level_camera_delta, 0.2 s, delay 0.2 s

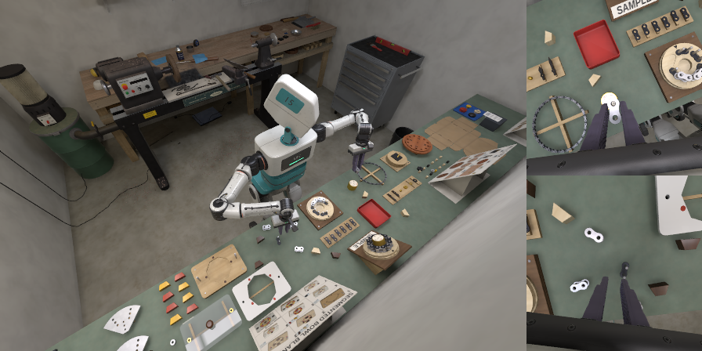R 97 1133 503, 1 100 0, -96 1 -29, 24. L 549 1041 858, 8 96 -26, -95 -1 -30, 23. Base. Camera 2095, -1 79 61, 100 1 0

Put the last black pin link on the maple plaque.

R477535483500507501500 L500500500500500500495 B500500500
